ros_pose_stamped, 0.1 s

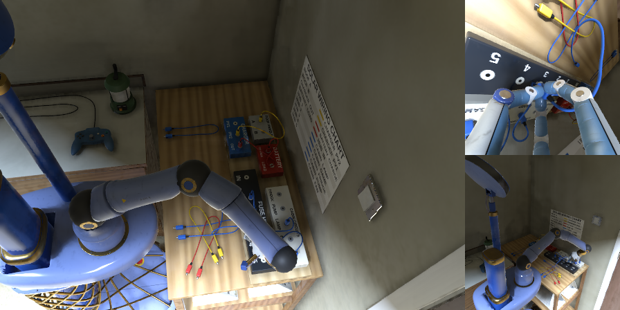R 550 -77 895, -12 58 -81, -3 81 58, 5, tips 0 -6 143, 12 4 145, -12 4 145. Base. Camera 350 -536 2098, 12 55 -83, 99 -15 4
pose: {position: {x: 0.5495, y: -0.0774, z: 0.8952}, orientation: {x: 0.032, y: -0.950, z: -0.306, w: 0.053}}
gripper: {position: 0.0048}
thumb: {thumb_x: 0.0000, thumb_y: -0.0062, thumb_z: 0.1428}
index: {index_x: 0.0117, index_y: 0.0035, index_z: 0.1452}
middle: {middle_x: -0.0121, middle_y: 0.0038, middle_z: 0.1455}
base: {forward: 0.0000, left: 0.0000, turn_left: 0.000}

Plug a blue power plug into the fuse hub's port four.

pose: {position: {x: 0.5553, y: -0.0859, z: 0.8702}, orientation: {x: 0.022, y: -0.947, z: -0.315, w: 0.058}}
gripper: {position: 0.0056}
thumb: {thumb_x: 0.0000, thumb_y: -0.0049, thumb_z: 0.1420}
index: {index_x: -0.0143, index_y: -0.0015, index_z: 0.1292}
middle: {middle_x: 0.0139, middle_y: -0.0012, middle_z: 0.1295}
base: {forward: 0.0000, left: 0.0001, turn_left: 0.000}
